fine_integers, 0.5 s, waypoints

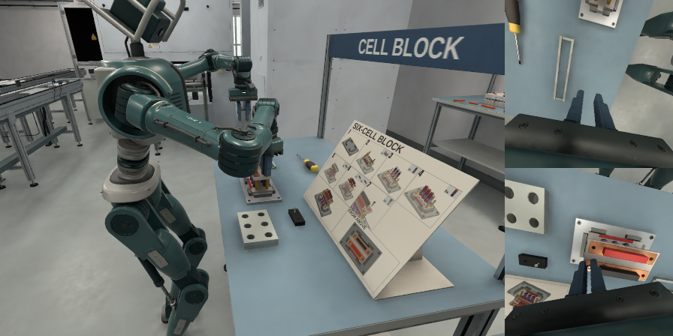R 400 -155 97, 0 0 -100, -41 91 0, 8. L 375 160 201, 0 0 -100, -100 0 0, 20. Base. Camera 208 -950 484, 16 89 -42, 98 -18 -1
39971,-15520,9691,6529,-30712,5,804,37470,16002,20145,22222,-22203,8,2002,0,0,0

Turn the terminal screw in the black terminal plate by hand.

40160,-15776,9704,13613,-28295,10,2304,37493,15963,20135,22213,-22204,0,2002,-8,3,-4
